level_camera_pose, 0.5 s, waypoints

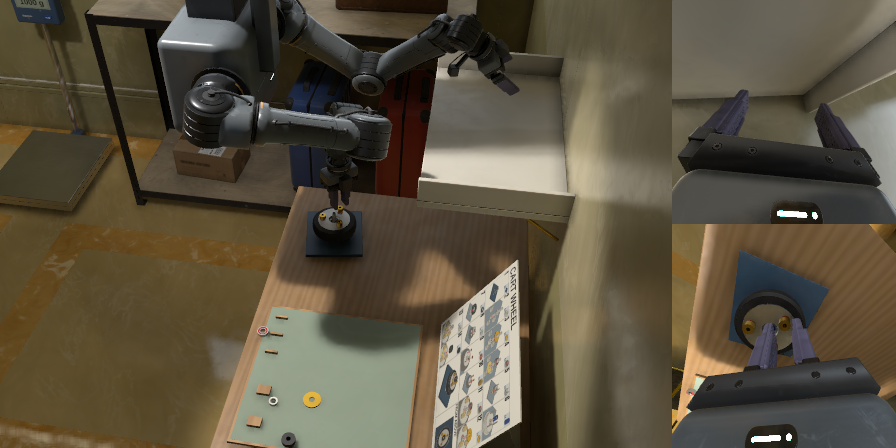R -12 1352 1516, 0 100 0, 86 0 51, 25. L 425 997 1600, 65 71 27, -5 -31 95, 94. Base. Camera 1459, -1 69 73, 100 2 0
R497838629500600500586500551025 L606749650565571527495469595094 B500500500

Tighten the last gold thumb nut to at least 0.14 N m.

R497840629500600500534500594025
